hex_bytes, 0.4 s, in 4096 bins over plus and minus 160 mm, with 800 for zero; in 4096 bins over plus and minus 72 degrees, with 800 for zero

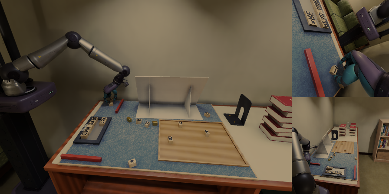R -259 489 945, -10 98 18, -88 0 -47, 27, tips 15 18 124, 15 76 126, 7 44 74, -10 40 66, -22 39 60. Base. Camera 544, 0 44 90, 100 1 0

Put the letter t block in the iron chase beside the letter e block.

82A7F78C380180180EB80800800800800800800800800800800800800800800800800800800
